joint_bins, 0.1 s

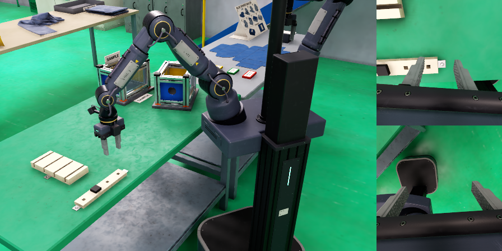R joints -14 -6 -12 106 -21 82 5, 332 -295 352, 0 0 -100, 0 -100 0, 110. L joints 91 23 2 95 -1 42 -62, 64 639 97, 0 -1 -100, 46 -89 1, 50. Torso joints 595. Base. Camera -1194 837 888, 81 -33 -49, -38 -92 0

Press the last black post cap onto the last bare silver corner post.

128 128 128 128 128 128 128 255 136 136 128 115 133 132 123 116 128 128 128 128
